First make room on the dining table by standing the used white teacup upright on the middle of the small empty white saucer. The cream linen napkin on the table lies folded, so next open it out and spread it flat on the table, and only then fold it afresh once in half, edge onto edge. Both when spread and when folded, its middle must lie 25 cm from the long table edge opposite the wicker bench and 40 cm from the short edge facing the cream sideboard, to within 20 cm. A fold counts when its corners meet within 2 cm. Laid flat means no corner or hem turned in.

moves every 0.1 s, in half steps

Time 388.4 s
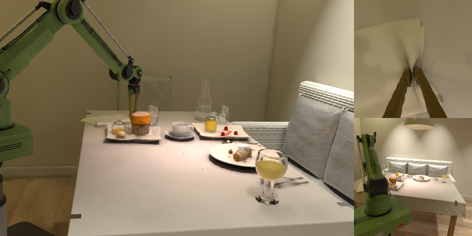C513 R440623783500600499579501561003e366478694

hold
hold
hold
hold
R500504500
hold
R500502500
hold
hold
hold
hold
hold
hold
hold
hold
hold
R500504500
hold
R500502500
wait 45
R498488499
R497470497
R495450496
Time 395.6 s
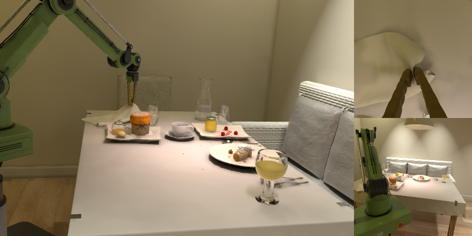C513 R437603782500600499579500561002e359468687

R484434487
R480434489
R479434488
R477436487
R479436485502500501490
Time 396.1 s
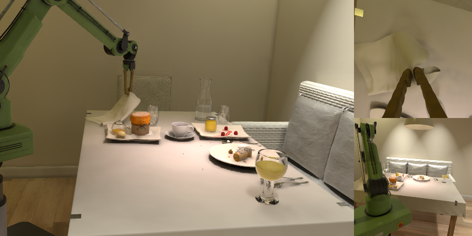C513 R432587779500600499579500561002e352460679

R478438482
R478436480
R477436481
R474438481
R472438480
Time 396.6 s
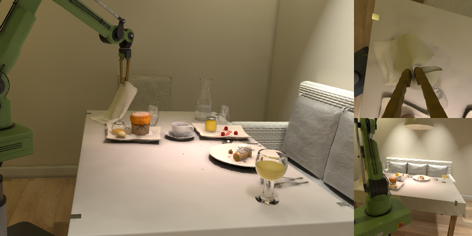C513 R426571774500600500579500561000e344452670

R472438475
R471438472
R471438472
R472442475
R471446472
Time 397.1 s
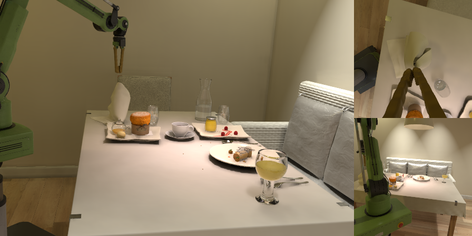C513 R419555768500600500579500561000e335445660

R500500500
hold
hold
hold
hold
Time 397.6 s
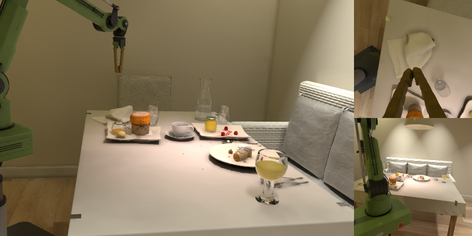C513 R420557768500600500579500561000e336445660

hold
hold
hold
hold
hold
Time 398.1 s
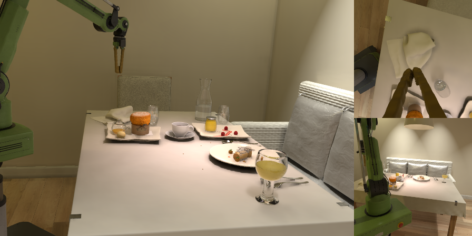C513 R420557769499600500579500561000e336446660

R490512490500500500514
R482528481500500500517
R473544470
R469554465500500500521
R469560465
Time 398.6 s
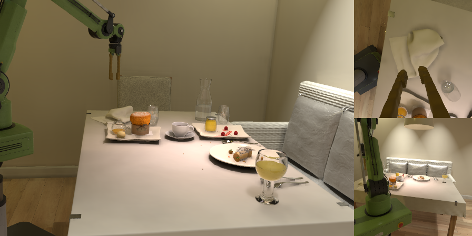C513 R414568763500600500579500561028e334444658

R471562469500502500515
R473562473
R475560477500500500516
R475564480
R478568482500500500516
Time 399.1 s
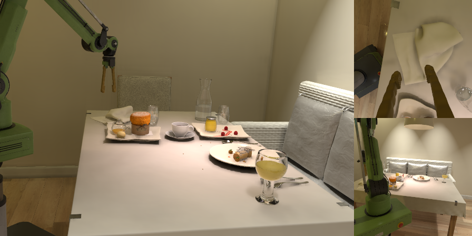C513 R408585757500600500579500561055e334445660

R483570486
R489572488499502502500
R490574490
R492574491
R492572491
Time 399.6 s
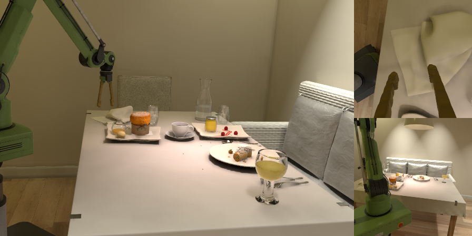C513 R405605754500600500580500560065e340450668

R496568492
R499554494
R500538497
R498518499
hold
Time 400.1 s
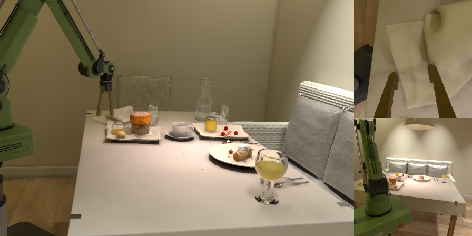C513 R405617753500600500580500560065e346455675

hold
hold
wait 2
R489502491
R480508486
R482514488
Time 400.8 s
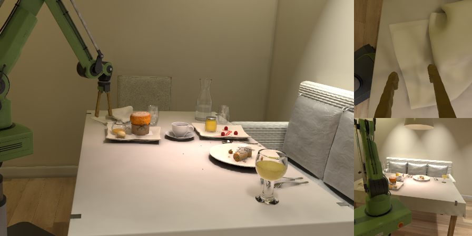C513 R402618752500600500580500560065e345454675

R489520494
R497522497
R500518500
R508510506
R514502511
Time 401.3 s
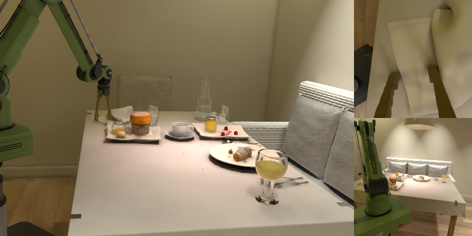C513 R403623752500600500580500560065e347457678

hold
R504498501
hold
hold
R498498499
R498500499
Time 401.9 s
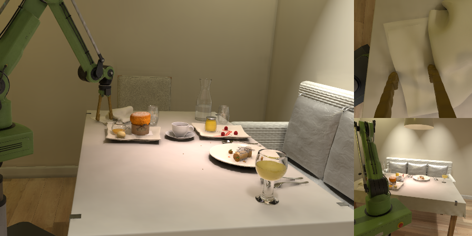C513 R404623753499600500580501560065e348458678

R498504499
R500506497
R501506498
R501504498
R498498499
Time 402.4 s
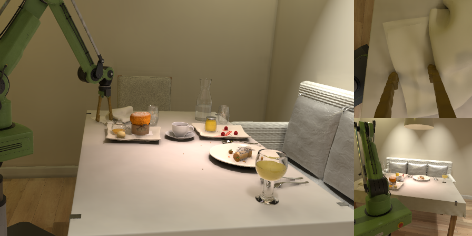C513 R404624753500600500580500560065e349458679

hold
R500498500
hold
hold
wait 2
R501500498
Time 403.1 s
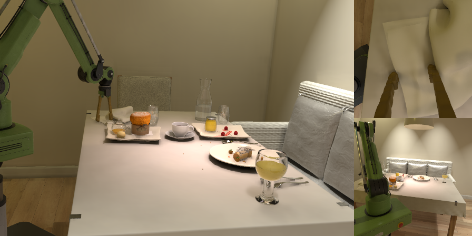C513 R404624753500600500580500560065e349458679

R503502500
R505502504
R508502506
R509502505
R509502505
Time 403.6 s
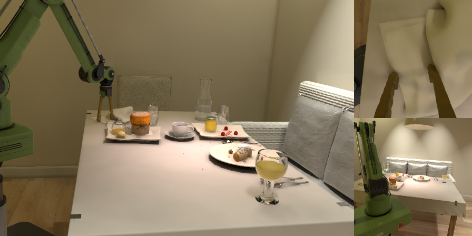C513 R405624754500600500580500560065e349459679

R511502506
R508502506500500500495
R505502504
R503502503500500500490
R503502503
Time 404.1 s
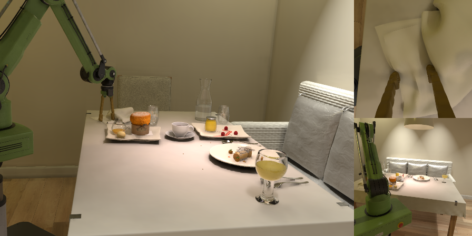C513 R407624755500600500580500560055e350459680

R503502503499500502492
hold
R503504500500500500495
R503502500
R502502501499500502494
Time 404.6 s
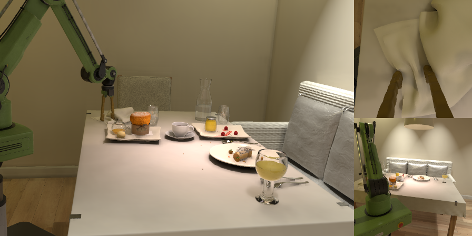C513 R408623756500600500580500560045e350459680

R503502503
R503502500499500502495
R503502500
R502502501500500500495
R502502501
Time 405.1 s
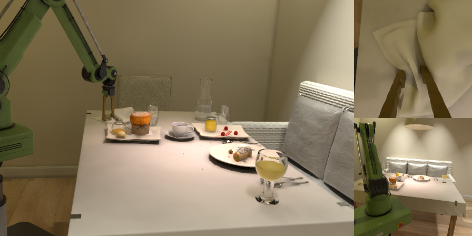C513 R409623757500600500580500560032e351460680

R502502501500500500496
hold
R503502500499500502495
R504502501
R503502500502500501495
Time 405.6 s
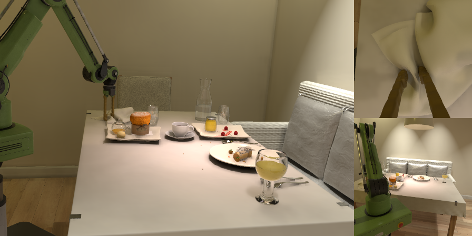C513 R409623757500600500580500560021e351460681

R503504500
R503502500500500500495
R502502501
R502502501499500502495
R504502501
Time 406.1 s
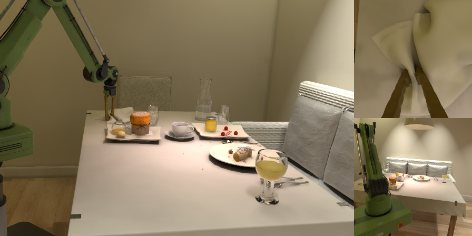C513 R410623758500600500580500560009e351460681

R504502501500500500497
hold
R503502500
hold
R503502500
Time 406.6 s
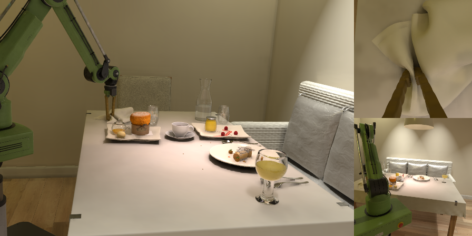C513 R411623758500600500580500560003e352461681

hold
hold
hold
hold
hold
R500502500
R500500500
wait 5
R500500500500500500505
hold
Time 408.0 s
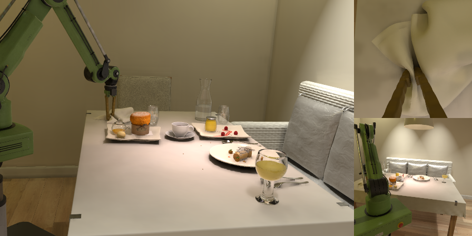C513 R411623758500600500580500560004e352461681

R501500498500500500495
hold
hold
hold
hold
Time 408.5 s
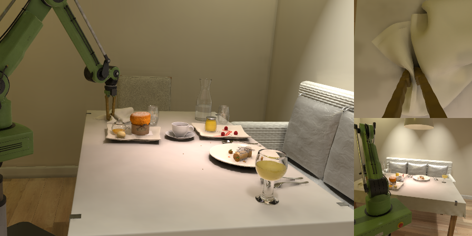C513 R411623758500600500580500560003e352461681

hold
hold
hold
hold
hold
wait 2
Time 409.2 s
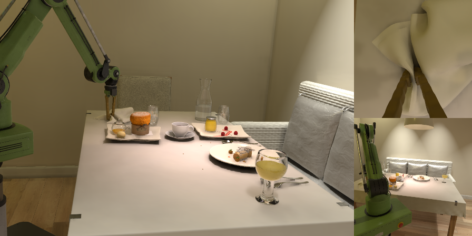C513 R411623758500600500580500560003e352461681

hold
hold
R497486497
R496470499
R494450498
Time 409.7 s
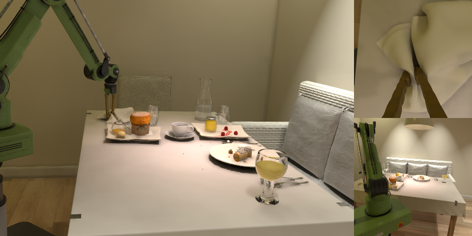C513 R410620758500600500580500560001e350459680

R494440498
R493436497
R492438494
R492438494
R494438495
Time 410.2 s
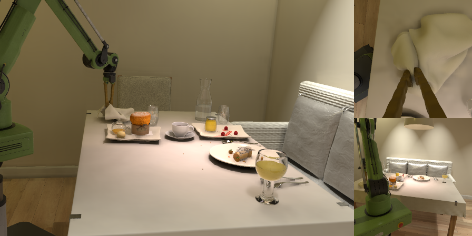C513 R409604757500600500580500560004e343452671

R494436495
R493436492
R493438492
R494440495
R494440495
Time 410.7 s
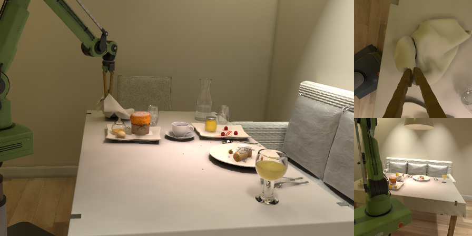C513 R407588756500600500580500560004e336446662

R495438493
R495436496
R497434500
R498434499
R501434498
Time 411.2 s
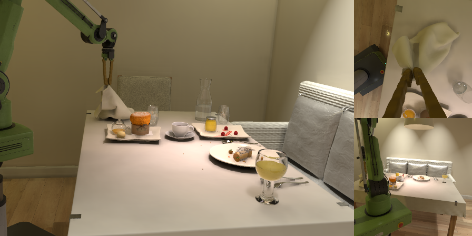C513 R407571756500600500580500560000e330442654

R500432497
R500434497
R500438497
R498514499
hold
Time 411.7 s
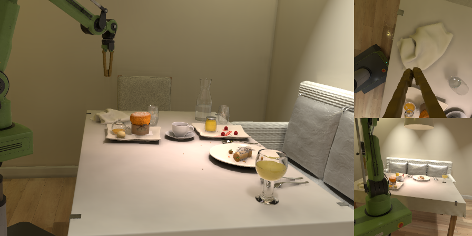C513 R407564756500600500580500560000e327441650

hold
hold
hold
R497510497500500500514
R489522491500500500535
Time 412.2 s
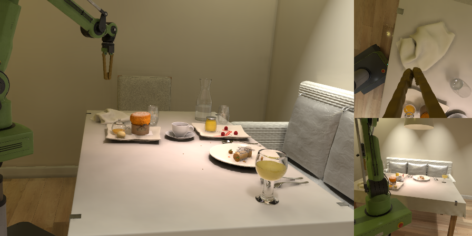C513 R406566755500600500580500560000e328441651

R485534490
R482540488500500500540
R483546486500500500540
R486550489500500500540
R488552493500500500540
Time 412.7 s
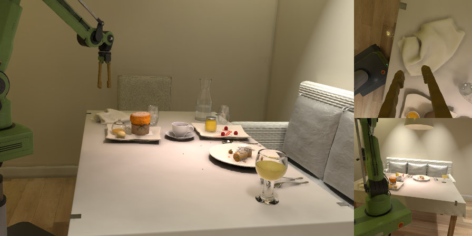C513 R403578753500600500580500560043e329442653

R490550497500500500540
R494550501500500500538
R499552502500500500534
R500552500
R501552498500500500520
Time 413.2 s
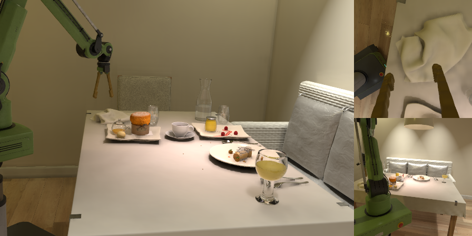C513 R402593753500600500580500560088e334445660

R500554497
R498552499500500500504
R498540499
R500526500
R501512498
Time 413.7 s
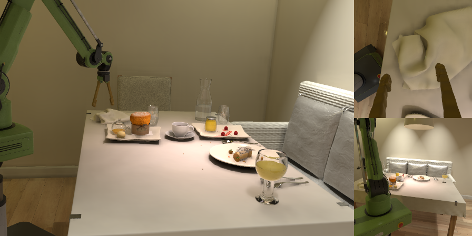C513 R402604753500600500580500560096e339449667

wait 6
R500496500
hold
hold
hold
R497508497
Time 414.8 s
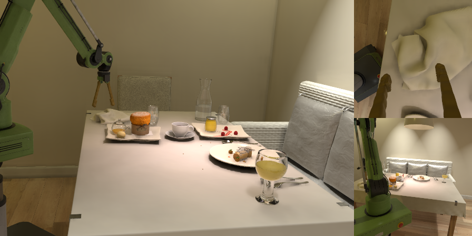C513 R402604753500600500580500560096e339449667

R497518497
R500530497
R500536497
R498538499
R496538499
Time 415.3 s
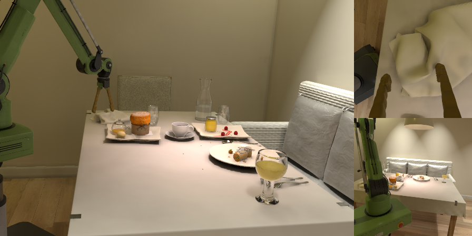C513 R402613753500600500580500560096e342452672

R498538499
R501538498
R503530497
R500520497
R498508499
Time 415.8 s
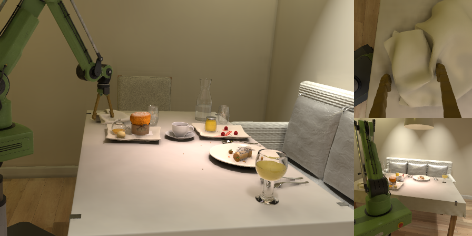C513 R402621753500600500580500560096e346456677

R498502499
hold
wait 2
R500500500
R500504500
R500506500
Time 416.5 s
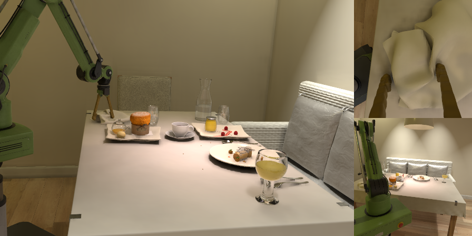C513 R402623753500600500580500560096e347457678

R500506500
R500506500
R500506500
R498504499
R498506499
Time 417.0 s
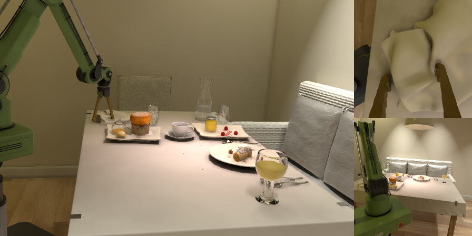C513 R402625753500600500580500560096e348458679

R498506499
R498498499
hold
hold
R501498498
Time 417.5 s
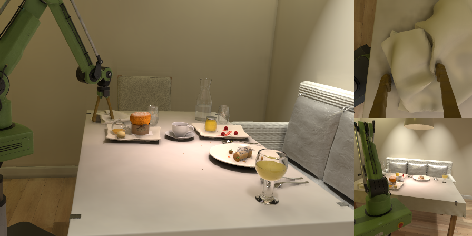C513 R402625753500600500580500560096e348458680

hold
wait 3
R500500500
R500502500499500502493
hold
R504502501500500500487
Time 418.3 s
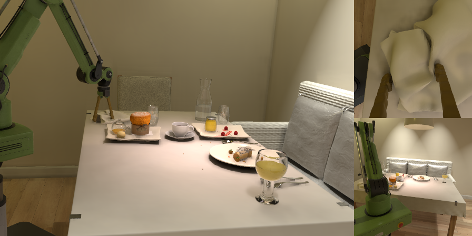C513 R403624754500600500580500560089e348458680

R504502501
R503502503499500502492
R503502503
R503504503497500503493
R503504503
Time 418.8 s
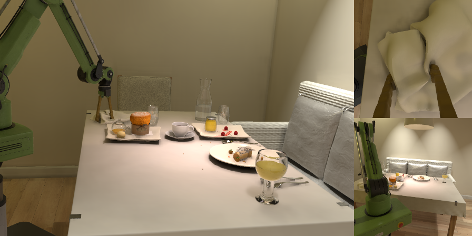C513 R404624755501600500580499560071e348458680

R503504503499500502490
R503504503
R503502503497500503490
R503504503
R503504500499500502493
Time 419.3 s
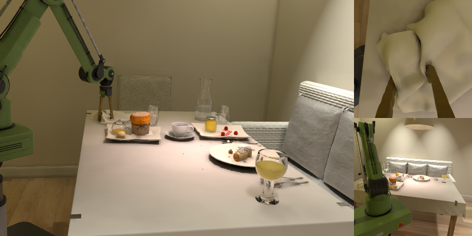C513 R405624756501600500580499560055e349459680

R504504501
R503502503497500503492
R503502503
R503504503499500502492
R503504503
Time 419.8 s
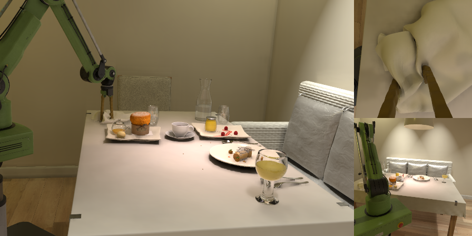C513 R407623757501600501580499560038e350459680

R502502501499500502491
R502502501
R503502503499500502493
R503502503
R503502503499500502493
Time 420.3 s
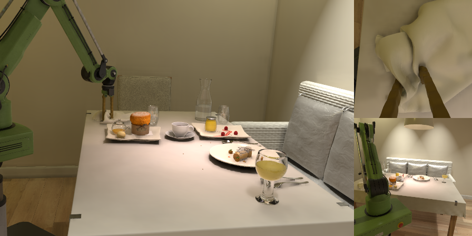C513 R408623757500600500580500560023e350460681

R503502503
R505502504499500502491
R506504502
R506502502500500500494
R505502504500500500494
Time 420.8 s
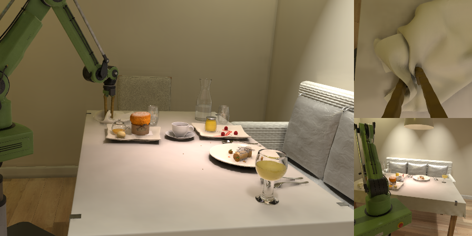C513 R409623758500600500580500560005e351461681

R508502506
hold
hold
hold
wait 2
R502490501
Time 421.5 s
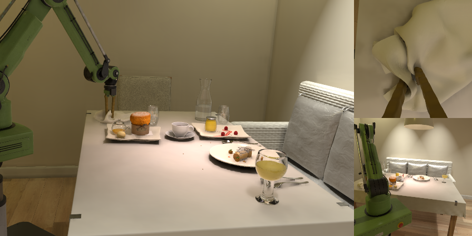C513 R410623759499600499580501560004e351461682

R502474501
R500454500
R498442499
R498436496
R498438496
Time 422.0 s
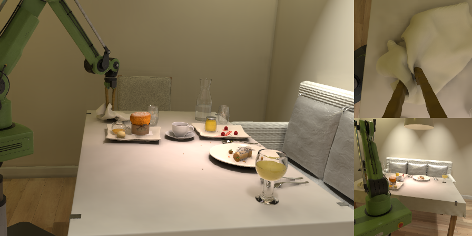C513 R410611759500600499580501560004e347456676

R497436495
R495440496
R497452497
R499466502
hold
